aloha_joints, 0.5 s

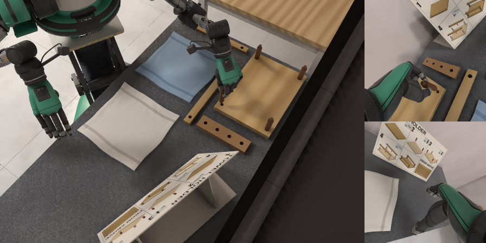R joints 70 63 -44 131 61 -95 56, 456 -198 213, 0 0 -100, 100 0 0, 96, tips 15 -12 123, 21 106 124, 4 106 125, -13 107 122, -28 104 102. L joints 29 40 0 111 39 -89 11, 538 331 114, 2 0 -100, -100 4 -2, 6, tips 15 -32 124, 16 -61 125, 6 -45 63, -10 -42 56, -22 -41 51. Torso joints 231. Base. Camera 1093 -113 1077, -46 23 -86, 46 89 0
[0.512, 0.691, 0.000, 1.932, 0.684, -1.555, 0.195, 0.06, 0.015, -0.032, 0.124, 0.016, -0.061, 0.125, 0.006, -0.045, 0.063, -0.010, -0.042, 0.056, -0.022, -0.041, 0.051, 1.221, 1.092, -0.769, 2.291, 1.065, -1.653, 0.978, 1.00, 0.015, -0.012, 0.123, 0.021, 0.106, 0.124, 0.004, 0.106, 0.125, -0.013, 0.107, 0.122, -0.028, 0.104, 0.102, 0.231, 0.000, 0.000, 0.000]

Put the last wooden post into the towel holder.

[0.478, 0.698, 0.026, 1.936, 0.693, -1.539, 0.183, 0.00, 0.016, -0.043, 0.120, 0.018, -0.050, 0.121, 0.006, -0.045, 0.063, -0.011, -0.042, 0.056, -0.021, -0.041, 0.052, 1.221, 1.092, -0.769, 2.290, 1.064, -1.653, 0.978, 1.00, 0.015, -0.012, 0.123, 0.021, 0.106, 0.124, 0.004, 0.106, 0.125, -0.013, 0.107, 0.122, -0.028, 0.104, 0.102, 0.231, 0.000, 0.000, 0.000]
